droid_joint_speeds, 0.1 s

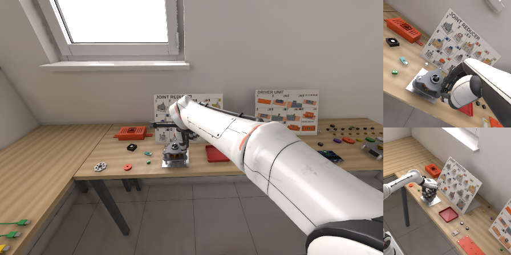R joints -23 -9 113 -36 51 23, 555 164 122, 0 -1 -100, 100 -4 0, 15, tips 22 48 176, 34 84 178, 9 84 178, -15 60 80, -31 59 72. Torso joints 280. Base. Camera 29 153 586, 83 -4 -56, -5 -100 0

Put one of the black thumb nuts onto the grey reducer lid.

[-0.22, 0.09, -0.03, -0.62, 0.37, 0.93, 1.00, 0.000, 0.000, 0.000, 0.000, 0.000, 0.000, 0.000, 0.000, 0.000, 0.000, 0.000, 0.000, 0.000, 0.000, 0.000, 0.000, 0.000, 0.000, 0.00]
